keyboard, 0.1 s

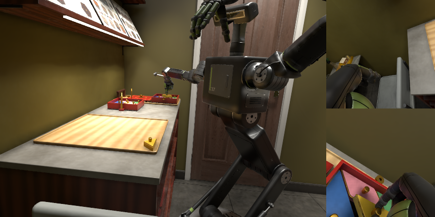R 44 260 1829, 1 100 4, 25 -4 97, 2, tips 16 34 124, 16 57 125, 7 45 63, -10 43 56, -22 42 51. L 136 -81 634, 0 100 0, 93 0 38, 96, tips 15 12 123, 21 -106 124, 4 -106 125, -13 -107 122, -28 -104 102. Base. Camera 1196, 1 22 98, 100 -4 0

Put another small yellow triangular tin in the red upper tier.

R> x2
